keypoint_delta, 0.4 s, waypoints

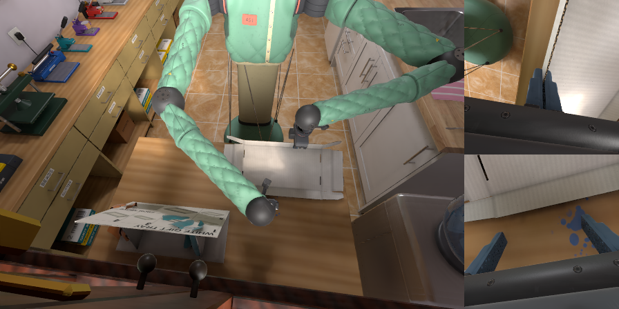R 62 827 291, 5 88 46, 99 0 -11, 110. L 237 784 524, 1 99 11, -11 11 -99, 1. Base. Camera 868, -4 85 53, 100 5 0

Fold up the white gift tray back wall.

R503519509 L503553543495496449494505440 B500500500
